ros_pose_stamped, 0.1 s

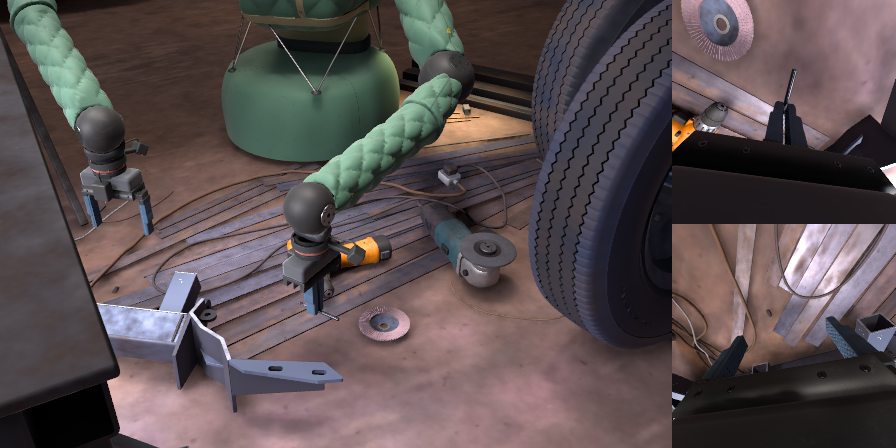R 882 -87 168, 0 0 -100, 0 100 0, 110. L 946 345 100, 0 0 -100, 95 -30 0, 5. Camera 1886 719 909, -80 -28 -53, -31 95 -3
right_pose: {position: {x: 0.8823, y: -0.0872, z: 0.1683}, orientation: {x: 0.000, y: -1.000, z: 0.000, w: 0.001}}
right_gripper: {position: 0.1100}
left_pose: {position: {x: 0.9457, y: 0.3449, z: 0.0998}, orientation: {x: 0.806, y: 0.592, z: -0.001, w: 0.002}}
left_gripper: {position: 0.0048}

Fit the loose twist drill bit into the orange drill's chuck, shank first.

right_pose: {position: {x: 0.8822, y: -0.0876, z: 0.1684}, orientation: {x: 0.000, y: -1.000, z: 0.001, w: 0.001}}
left_pose: {position: {x: 0.9438, y: 0.3459, z: 0.0986}, orientation: {x: 0.779, y: 0.627, z: -0.003, w: 0.005}}
left_gripper: {position: 0.0000}
